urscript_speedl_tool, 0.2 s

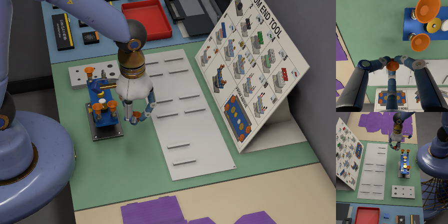R -85 985 1021, 0 100 0, 30 0 95, 10, tips 0 -12 146, 12 7 146, -11 7 146. Base. Camera 1092, 0 69 73, 100 0 0

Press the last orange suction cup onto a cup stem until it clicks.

speedl(in_tool([0.117, 0.113, -0.164, 0.02, -0.02, -0.20]), a=5)
rq_move(255)
set_thumb([0.000, 0.000, 0.000])
set_index([0.000, 0.000, 0.000])
set_middle([0.000, 0.000, 0.000])
set_base([0.000, 0.000, 0.00])
